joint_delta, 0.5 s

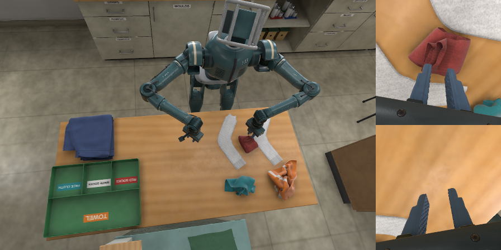R joints 83 54 -85 106 -94 91 -84, 448 -247 161, 0 0 -100, -70 -72 0, 30. L joints 94 37 -108 111 -102 76 12, 441 144 116, 16 7 -98, 89 43 17, 22. Torso joints 413. Base. Camera 833 -403 1323, -37 12 -92, 11 99 8

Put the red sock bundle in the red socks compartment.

R500500500499500500500500 L481503520405586493390530 B500500500
